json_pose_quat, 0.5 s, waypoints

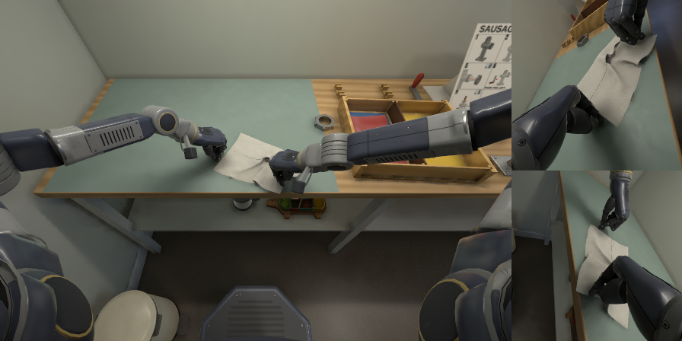R 458 -74 872, 0 0 -100, 62 79 0, 0, tips 9 54 119, 20 35 119, 6 46 62, -10 43 56, -22 42 51. L 546 125 873, 0 0 -100, -53 85 0, 0, tips 8 -48 122, 18 -42 123, 6 -43 74, -10 -40 66, -21 -39 59. Base. Head 0 55. Camera 106 0 1433, 57 0 -82, 0 -100 0
{"right": {"position": [0.458, -0.074, 0.872], "rotation": [0.001, -0.327, -0.945, 0.002], "gripper": 0.000, "thumb": [0.009, 0.054, 0.119], "index": [0.020, 0.035, 0.119], "middle": [0.006, 0.046, 0.062], "ring": [-0.010, 0.043, 0.056], "little": [-0.022, 0.042, 0.051]}, "left": {"position": [0.546, 0.125, 0.873], "rotation": [0.000, -0.276, 0.961, 0.000], "gripper": 0.000, "thumb": [0.008, -0.048, 0.122], "index": [0.018, -0.042, 0.123], "middle": [0.006, -0.043, 0.074], "ring": [-0.010, -0.040, 0.066], "little": [-0.021, -0.039, 0.059]}, "base": [0.000, 0.000, 0.000], "head": [0.000, 0.958]}

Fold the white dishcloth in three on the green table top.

{"right": {"position": [0.459, -0.073, 0.882], "rotation": [0.001, -0.333, -0.943, 0.002], "thumb": [0.015, 0.048, 0.121], "index": [0.018, 0.045, 0.122], "middle": [0.006, 0.045, 0.068], "ring": [-0.010, 0.040, 0.060], "little": [-0.021, 0.040, 0.057]}, "left": {"position": [0.547, 0.126, 0.883], "thumb": [0.015, -0.039, 0.125], "index": [0.016, -0.054, 0.126]}}
